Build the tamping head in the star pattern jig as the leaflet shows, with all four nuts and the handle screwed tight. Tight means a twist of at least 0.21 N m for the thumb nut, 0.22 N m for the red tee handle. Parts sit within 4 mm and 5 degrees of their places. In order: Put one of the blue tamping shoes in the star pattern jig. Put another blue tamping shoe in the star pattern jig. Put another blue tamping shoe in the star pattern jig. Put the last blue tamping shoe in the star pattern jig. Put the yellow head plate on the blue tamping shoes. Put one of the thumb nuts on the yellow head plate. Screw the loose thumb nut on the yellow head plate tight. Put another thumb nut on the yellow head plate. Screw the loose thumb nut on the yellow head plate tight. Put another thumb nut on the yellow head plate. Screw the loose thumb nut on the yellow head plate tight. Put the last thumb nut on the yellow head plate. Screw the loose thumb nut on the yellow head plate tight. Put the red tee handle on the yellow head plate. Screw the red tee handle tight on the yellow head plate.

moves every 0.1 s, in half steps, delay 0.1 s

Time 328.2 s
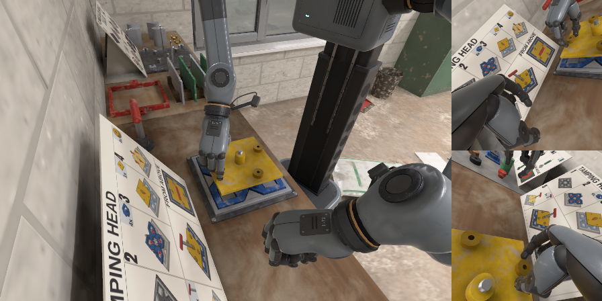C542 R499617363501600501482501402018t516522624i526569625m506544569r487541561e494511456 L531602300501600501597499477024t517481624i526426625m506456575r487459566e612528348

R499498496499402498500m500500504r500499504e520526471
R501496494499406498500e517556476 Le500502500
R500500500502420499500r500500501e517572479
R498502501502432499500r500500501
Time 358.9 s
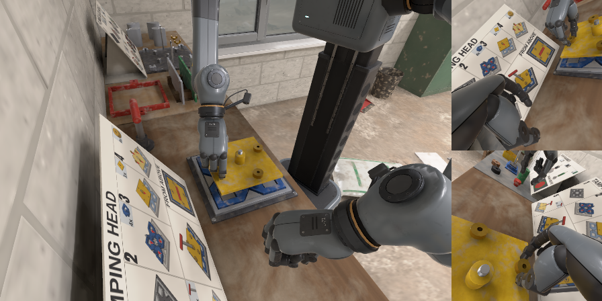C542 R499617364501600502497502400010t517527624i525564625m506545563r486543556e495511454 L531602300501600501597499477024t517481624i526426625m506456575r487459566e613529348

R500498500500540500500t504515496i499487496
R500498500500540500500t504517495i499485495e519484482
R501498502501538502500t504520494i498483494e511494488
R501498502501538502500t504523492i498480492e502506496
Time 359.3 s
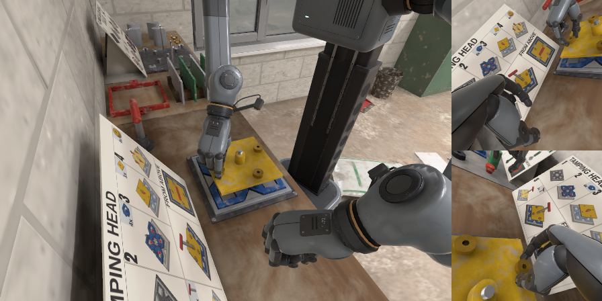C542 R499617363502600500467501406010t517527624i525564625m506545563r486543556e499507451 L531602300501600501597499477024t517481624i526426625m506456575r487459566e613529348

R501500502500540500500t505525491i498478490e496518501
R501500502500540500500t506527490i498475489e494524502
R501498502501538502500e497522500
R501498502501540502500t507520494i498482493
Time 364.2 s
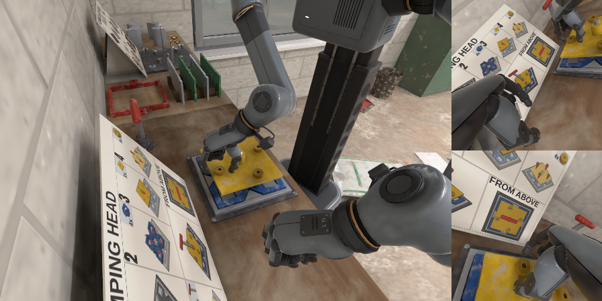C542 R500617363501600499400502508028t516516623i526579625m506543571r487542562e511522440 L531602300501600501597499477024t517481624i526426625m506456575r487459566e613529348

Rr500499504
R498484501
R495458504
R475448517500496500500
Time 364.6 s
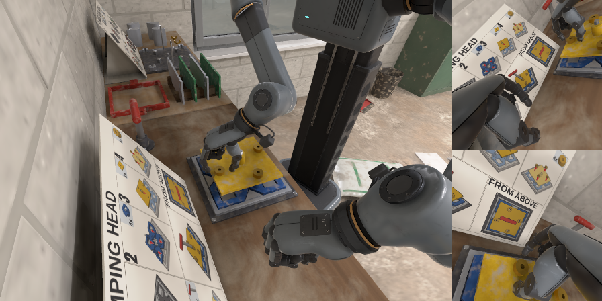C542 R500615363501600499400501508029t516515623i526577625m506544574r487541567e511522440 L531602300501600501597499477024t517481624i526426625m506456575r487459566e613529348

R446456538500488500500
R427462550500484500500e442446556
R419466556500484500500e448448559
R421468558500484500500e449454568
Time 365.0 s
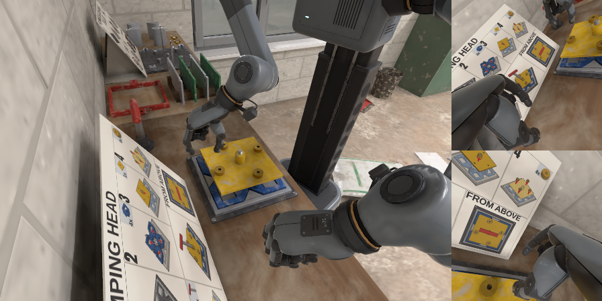C542 R488605371501600499400501499029t516515623i526577625m506544574r487541567e501511448 L531602300501600501597499477024t517481624i526426625m506456575r487459566e613529348

R422468556502484499500e455460572
R421470558502484499500e462462571
R421470558500484500500e466468573
R421470558500484500500e470474575
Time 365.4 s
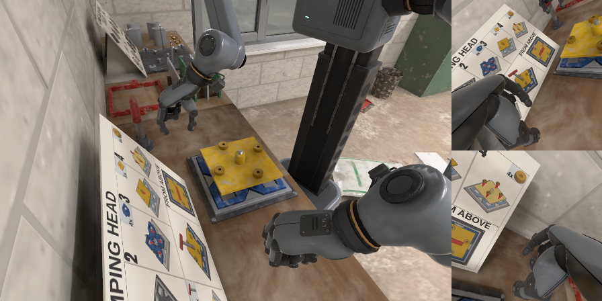C542 R470598384501600500401501487029t516515623i526577625m506544574r487541567e491501463 L531602300501600501597499477024t517481624i526426625m506456575r487459566e613529348

R422470556500484500500e476476573
R421468558500484500500e482476573
R421468558500484500500e485484571
R424470555500486500500e484498574
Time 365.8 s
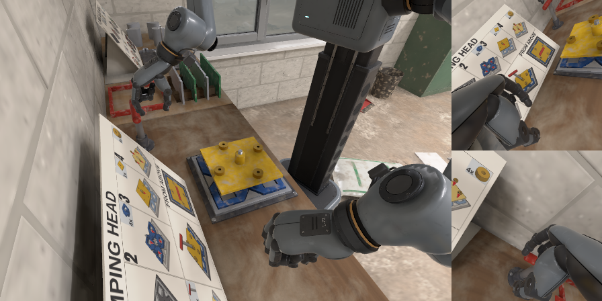C542 R455592395501600500403501476029t516515623i526577625m506544574r487541567e485496480 L531602300501600501597499477024t517481624i526426625m506456575r487459566e613529348

R431472552500486500500e486506570
R444484542500488500500
R461502528500492500500
R478510515
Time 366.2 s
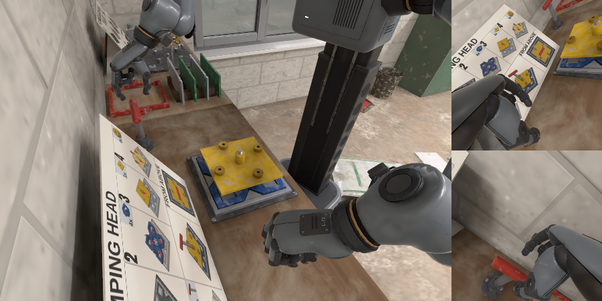C542 R439587407502600500406501465029t516515623i526577625m506544574r487541567e482496494 L531602300501600501597499477024t517481624i526426625m506456575r487459566e613529348

hold
hold
hold
hold
hold
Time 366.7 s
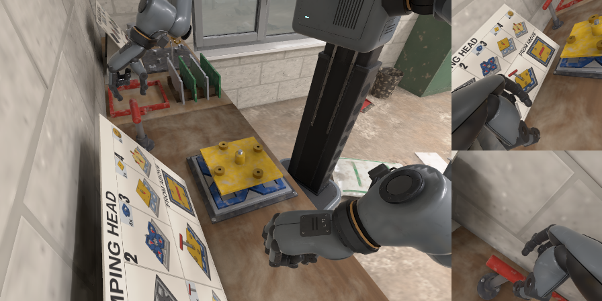C542 R437588408501600500407501464029t516515623i526577625m506544574r487541567e482497495 L531602300501600501597499477024t517481624i526426625m506456575r487459566e613529348

R499530498500498500500
R499558498500496500500
R498562501
R498548501e496524488
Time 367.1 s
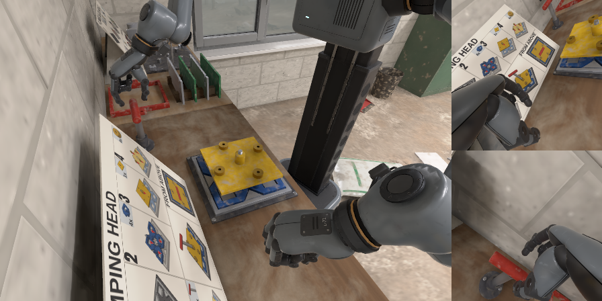C542 R437594408502600500407502463029t516515623i526577625m506544574r487541567e481501494 L531602300501600501597499477024t517481624i526426625m506456575r487459566e613529348

R500528500e498512491
Re500502500
hold
R501500502
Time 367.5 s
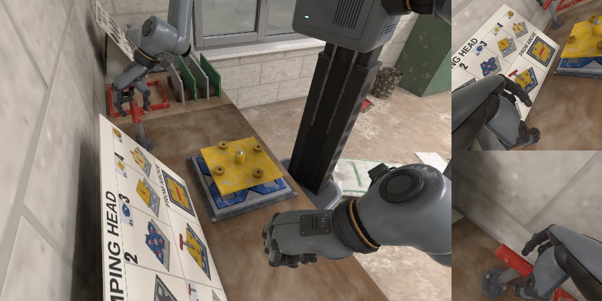C542 R437601408502600500407501462029t516515623i526577625m506544574r487541567e480504492 L531602300501600501597499477024t517481624i526426625m506456575r487459566e613529348

hold
hold
Rt501505500i500495500
hold
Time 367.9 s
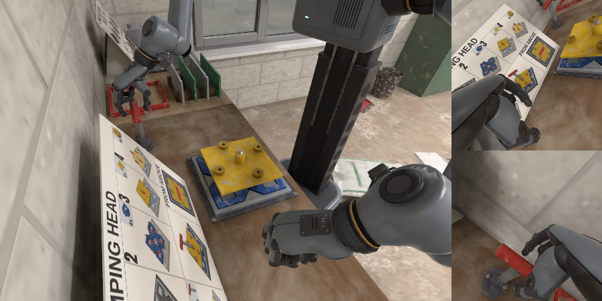C542 R437601408501600500407501462029t516515623i526577625m506544574r487541567e480504492 L531602300501600501597499477024t517481624i526426625m506456575r487459566e613529348

Ri499495500
Rt500504500i500495500
Ri500495500
Rt500503500i500495500
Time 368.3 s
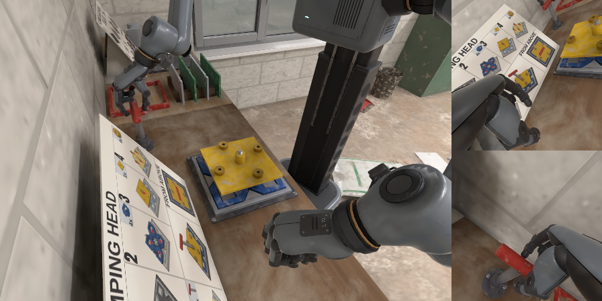C542 R437601408501600500407501462021t517520623i526572625m506544574r487541567e480504492 L531602300501600501597499477024t517481624i526426625m506456575r487459566e613529348

Rt500503500i500495500
Rt500504500i500495500
Rt500504500i500495500
Rt500504500i500494500
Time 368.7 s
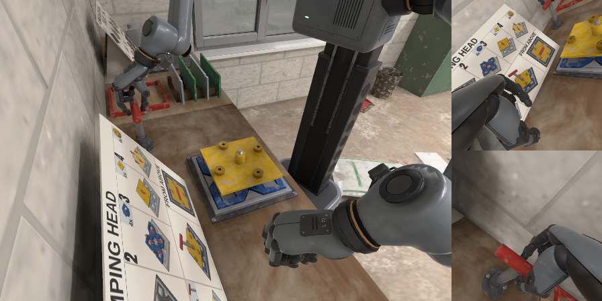C542 R437601408501600500407501462014t517524623i525565625m506544574r487541567e480504492 L531602300501600501597499477024t517481624i526426625m506456575r487459566e613529348

Rt500504500i500494500
Rt500504499i499495498
Rt501514496i499486494m500500498r500500498
Rt502524492i498477489m500500497r500500497
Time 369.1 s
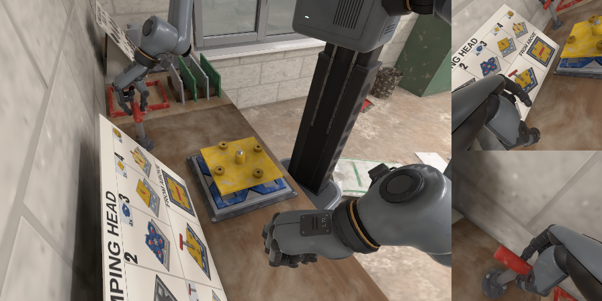C542 R437601408501600500407501462011t517525624i525562625m506544574r487541567e480504492 L531602300501600501597499477024t517481624i526426625m506456575r487459566e613529348

Rt503527491i498475488
Rt505526491m500500497r500500497
Rt507525492i498475489m500500497r500500497
Rt508525492m500500497
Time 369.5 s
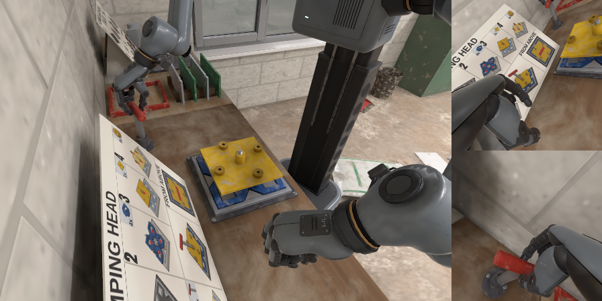C542 R437601408501600500407501462007t513528622i525560624m506544571r487541563e480504492 L531602300501600501597499477024t517481624i526426625m506456575r487459566e613529348

R500486500m500500497r500500497
R500466500
R500438500t509526491m500500497r500500497
R503410500e512450521
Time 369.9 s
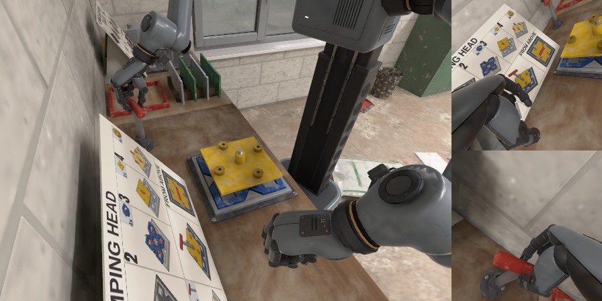C542 R436598408501600500407501462007t513528623i525560625m506544568r487541560e480503493 L531602300501600501597499477024t517481624i526426625m506456575r487459566e613529348

R513398494500494500500i498475488m500500497r500501498e515446522
R530404486500486500500e516452523
R554428478500474500500e513464520
R576458468502460499500m500501499r500501499e510476515
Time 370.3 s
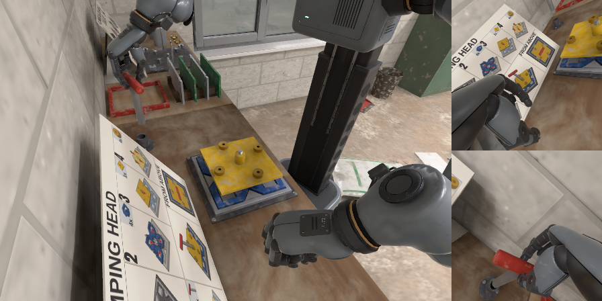C542 R440579406501600499409501458007t514528623i525560625m506544565r487541558e483492498 L531602300501600501597499477024t517481624i526426625m506456575r487459566e613529348

R589480460502452499500e507484505
R592490458500452500500e505488496
R593494457499450498500e504492492
R593496457499450498500e504492486
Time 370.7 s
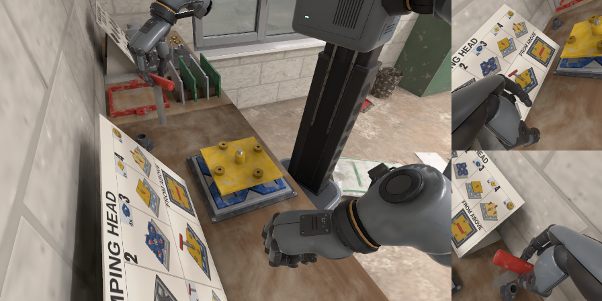C542 R458573399501600501428501430008t514528623i525560625m506545564r486542557e485488500 L531602300501600501597499477024t517481624i526426625m506456575r487459566e613529348

R595496458500452500500e504492479
R595494458500452500500e506490475
R593492460499450498500t509526491e508488468
R595494458500450497500e512486460
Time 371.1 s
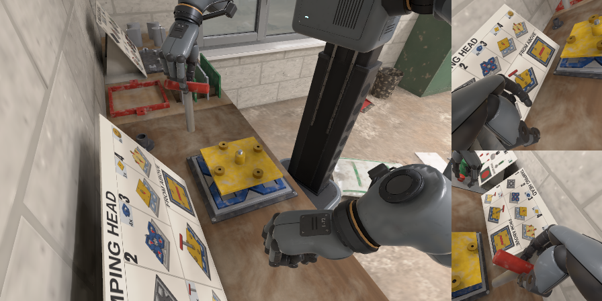C542 R479572390501600501460501409008t514528623i525560625m506545564r486542557e486486495 L531602300501600501597499477024t517481624i526426625m506456575r487459566e613529348

R596492457500452500500e514486456
R596492457500452500500e516488452
R589492460499454498500e516492452
R578494466499460498500e512500457
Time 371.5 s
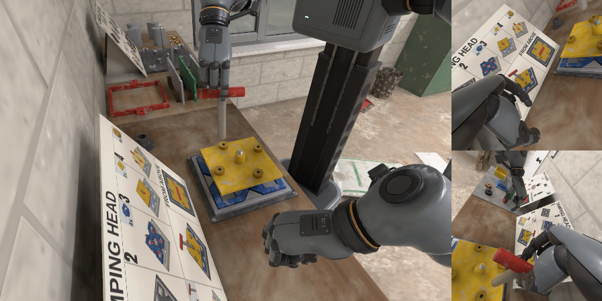C542 R502571380501600502501502400008t516528623i525560625m506545564r486542557e489484485 L531602300501600501597499477024t517481624i526426625m506456575r487459566e613529348

R558504477500470500500e507506467
R531516488500484500500e503510475
R510518497499494498500
R501508502
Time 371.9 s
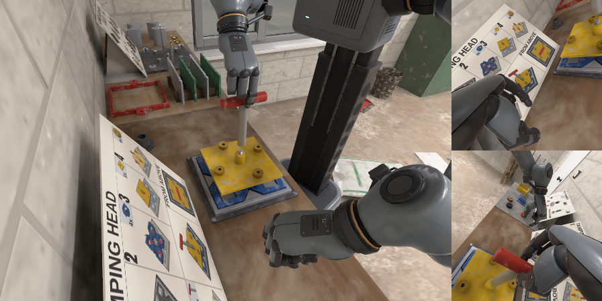C542 R512572376500600502519502402008t516528623i525560625m506545564r486542557e491484478 L531602300501600501597499477024t517481624i526426625m506456575r487459566e613529348

hold
R501498502500500500500
hold
hold
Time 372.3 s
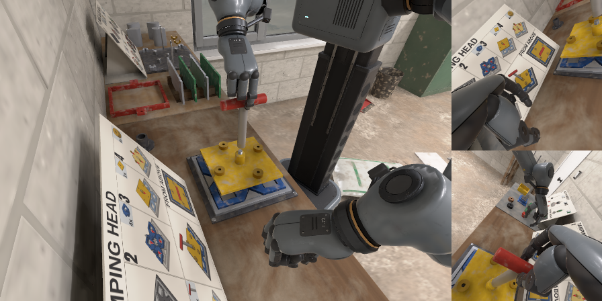C542 R513574376501600501520501402008t516528623i525560625m506545564r486542557e491485477 L531602300501600501597499477024t517481624i526426625m506456575r487459566e613529348

R502498499
R502502499500500503500
R503504498
R503504498500500503500
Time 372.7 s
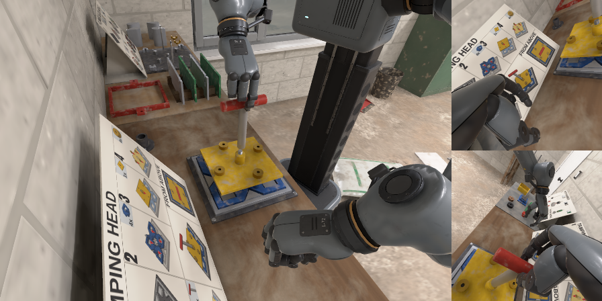C542 R513574375500600501520501402008t516528623i525560625m506545564r486542557e491485477 L531602300501600501597499477024t517481624i526426625m506456575r487459566e613529348

R502506499500500503500
R503506500
R501508502
R500508500
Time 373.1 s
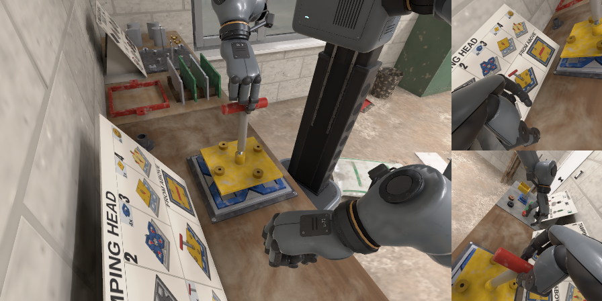C542 R513576375498600501520501402008t516528623i525560625m506545564r486542557e491486476 L531602300501600501597499477024t517481624i526426625m506456575r487459566e613529348

R500506500
R500506500
R501508502
R501508502
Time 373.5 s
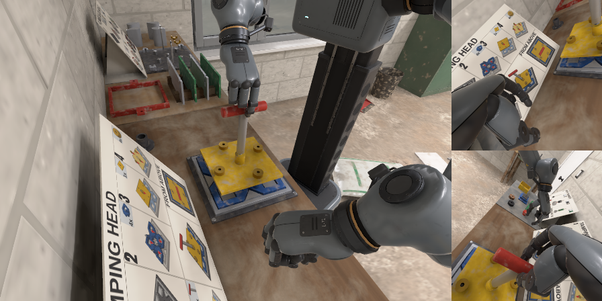C542 R513578375498600501520501402008t516527623i525560625m506545564r486542557e491487475 L531602300501600501597499477024t517481624i526426625m506456575r487459566e613529348

R500498500
hold
hold
R501498502
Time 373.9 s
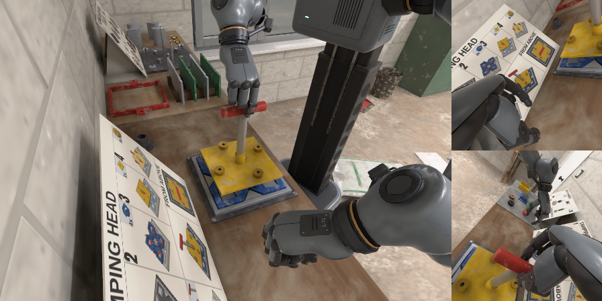C542 R513578375498600501520501402008t516527623i525560625m506545564r486542557e490487475 L531602300501600501597499477024t517481624i526426625m506456575r487459566e613529348

hold
hold
R503498500500514500500
R501498502500530500500
R501498502499534498500
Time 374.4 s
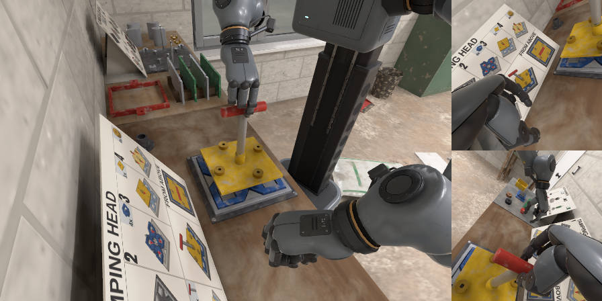C542 R513578375498600501513502401008t516528623i525560625m506545564r486542557e490487475 L531602300501600501597499477024t517481624i526426625m506456575r487459566e613529348

R501498502499534498500
R501496502499534498500
R501496502499534498500
R501496502499534498500
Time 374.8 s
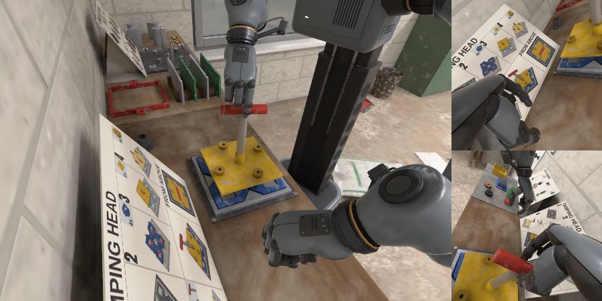C542 R513578375500600501487501401008t516528623i525560625m506545564r486542557e488491476 L531602300501600501597499477024t517481624i526426625m506456575r487459566e613529348

R503494500500534500500
R503494500500534500500e508496484
R501492502500534500500t509526491
R501492502500534500500
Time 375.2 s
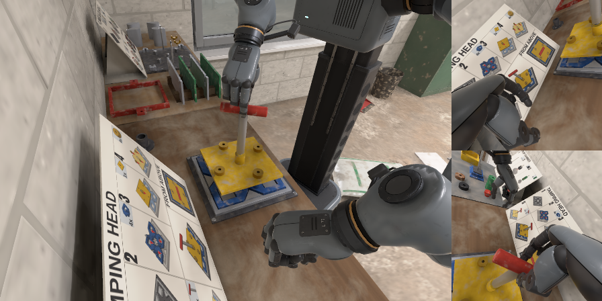C542 R513578375501600501461501408008t516528623i525560625m506545564r486542557e488493474 L530602300501600501597499477024t517481624i526426625m506456575r487459566e613529348

R503490500499532498500
R503490500499518498500
R503490500500506500500
hold
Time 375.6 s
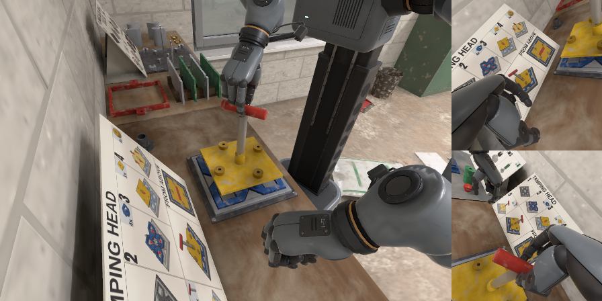C542 R513578375502600500445501416009t517527623i525560625m506545564r486542557e489493472 L530602300501600501597499477024t517481624i526426625m506456575r487459566e613529348

hold
R501496502
hold
hold
hold
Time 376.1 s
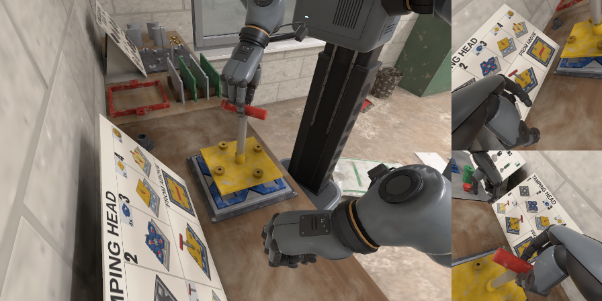C542 R513578375502600500445501416009t517527623i525560625m506545564r486542557e489493472 L531602300501600501597499477024t517481624i526426625m506456575r487459566e613529348

R501498502
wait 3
Rt505519494i498482492
Rt501506499i499495498
Rt500499500i500501500
Rt500498500i500501500
Rt501498500i500501500
Rt501498500i500501500
Rt501494500i501507500m500499502r500499502
Rt500490500i501514500m500500506r500499505
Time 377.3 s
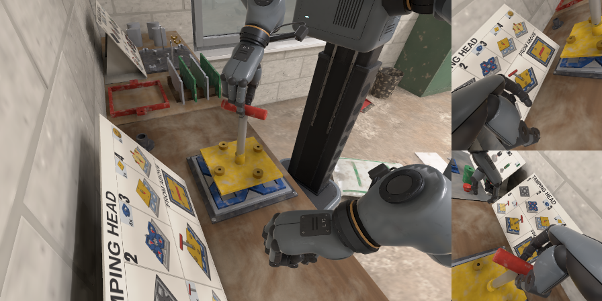C542 R513578375502600500445501416013t517524623i525563625m506545564r486542557e489493472 L531602300501600501597499477024t517481624i526426625m506456575r487459566e613529348

Rt500486500i502517500m500500506r500499505
Rt500484500i502518500m500500506r500499506
Rt500483500i502517500m500500505r500499505
Rt500482500i502517500m500499505r500499504
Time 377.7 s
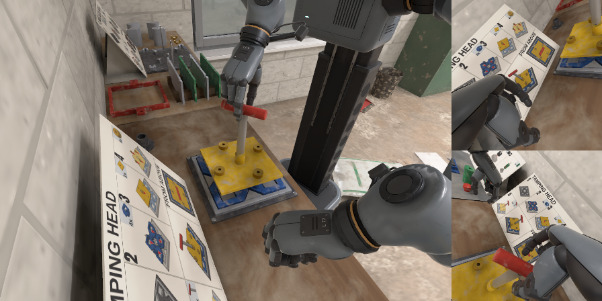C542 R513578375502600500445501416035t517511624i527581625m506545570r487541562e489493472 L531602300501600501597499477024t517481624i526426625m506456575r487459566e613529348

Rt500485499i501513500
Rt500487498i502514498r500500501
hold
hold
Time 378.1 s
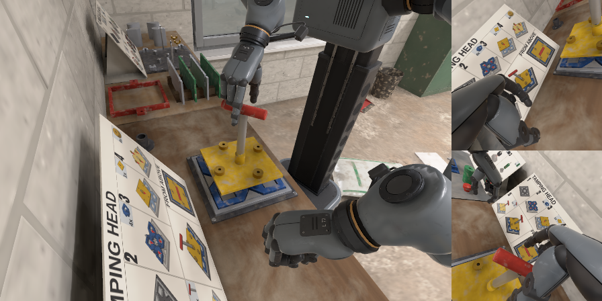C542 R513578375502600500445501416064t517491623i528600625m506544575r487540566e489493472 L531602300501600501597499477024t517481624i526426625m506456575r487459566e613529348

R500500500i500501500
hold
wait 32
R498500504
R486500521500494500500
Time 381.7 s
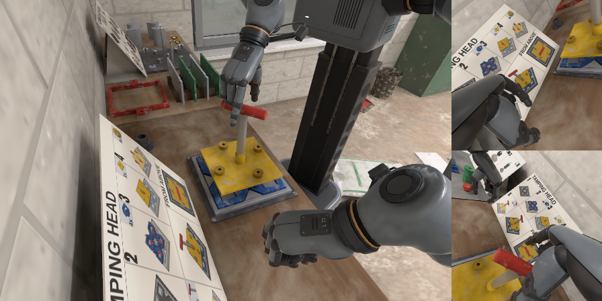C542 R513578375502600500445501416070t517487622i529605624m506544575r487540566e489493472 L531602300501600501597499477024t517481624i526426625m506456575r487459566e613529348

R472500542500490500500
R470498565500486500500
R479500580500484500500e482490583
R499500580500482500500
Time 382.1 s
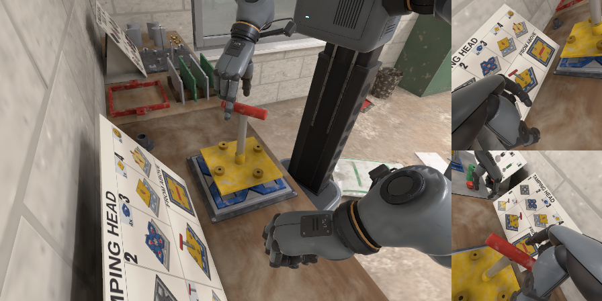C542 R508578383501600501451501413070t517487622i529605624m506544575r487540566e486493482 L531602300501600501597500477024t517481624i526426625m506456575r487459566e613529348

R520500571500482500500
R542502553502482499500
R558500531502482499500
R562500502502482499500
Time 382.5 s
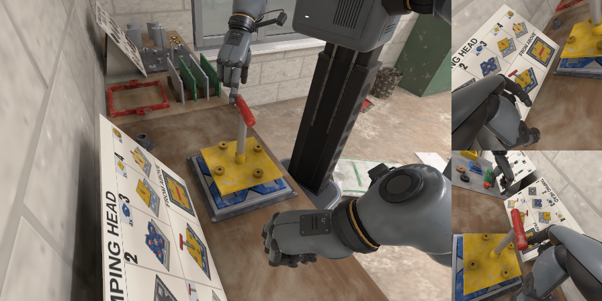C542 R512578399501600500463501407071t517487622i529606624m506544575r487540566e483492497 L531602300501600501597499477024t517481624i526426625m506456575r487459566e613529348

R560502476502482499500e507492454
R546502451500482500500e511490440
R523500433500482500500e513496439
R494500428500482500500e513500446
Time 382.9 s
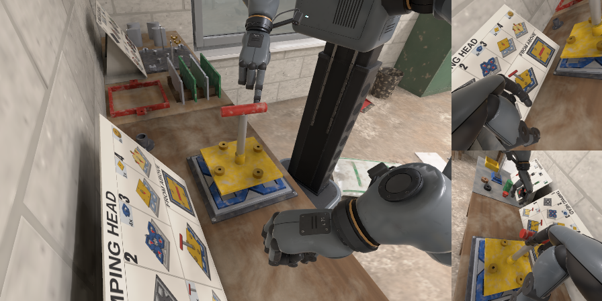C542 R524578395501600501476501403070t517487622i529604624m506544575r487540566e485491489 L531602300501600501597499477024t517481624i526426625m506456575r487459566e613529348

R468498434500482500500i500503499
R443498448500484500500
R426498467497484500500i500503499
R417498495497482500500i500503499
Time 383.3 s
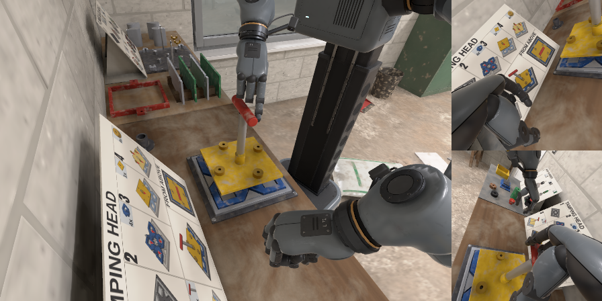C542 R518578381501600502490502401070t517487622i529604624m506544575r487540566e487490480 L531602300501600501597499477024t517481624i526426625m506456575r487459566e613529348

R419500520500484500500e502478529
R435500544500484500500e503474539
R456500560498484501500e500476551
R483500569500484500500e501480556
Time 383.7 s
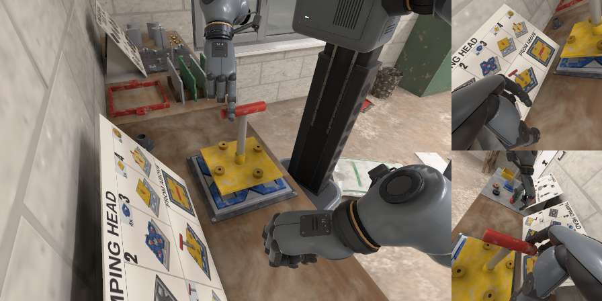C542 R501578384501600501503501400072t517487622i529608623m506544575r487540566e487486486 L531602300501600501597499477024t517481624i526426625m506456575r487459566e613529348

R511500568503482500500i500498501
R538502554501482502500i500497501
R556502535500482500500
R565502507502482499500i500497501
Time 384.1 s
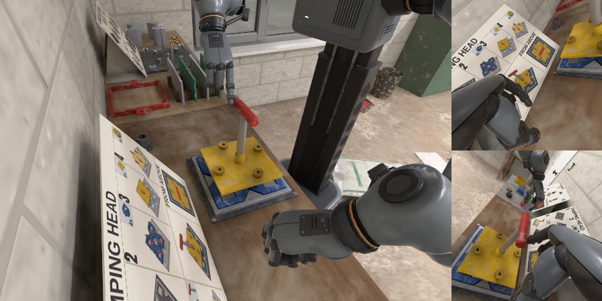C542 R502578398500600501516501401072t517487622i529608623m506544575r487540566e487484497 L531602300501600501597499477024t517481624i526426625m506456575r487459566e613529348

R565500479502482499500i500498501
R553502451502482499500e513488433
R531502432500482500500i500501500e519488418
R503500423500482503500e510512429
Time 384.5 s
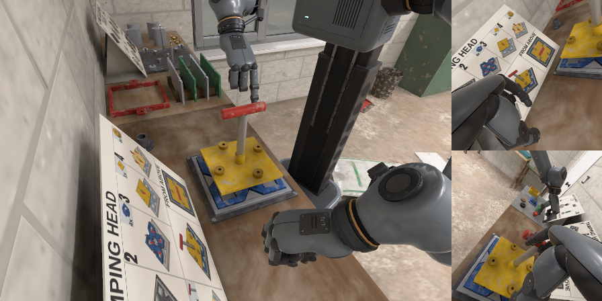C542 R515579395501600502529501404069t517487622i529602625m506544575r487540566e489482490 L531602300501600501597499477024t517481624i526426625m506456575r487459566e613529348

R479500425500482500500i500503499e489548450
R452500439499484498500i500503499
R431500458500484500500i500503499
R421498484500482500500i500503499
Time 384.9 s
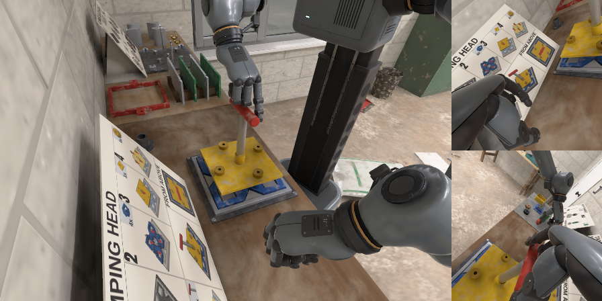C542 R511579379501600502542502409070t517487622i529604624m506544575r487540566e487491478 L531602300501600501597500477024t517481624i526426625m506456575r487459566e613529348

R422498508498482501500
R433500535498482501500
R451502554500482500500e486516544
R477502564500484500500i500498501
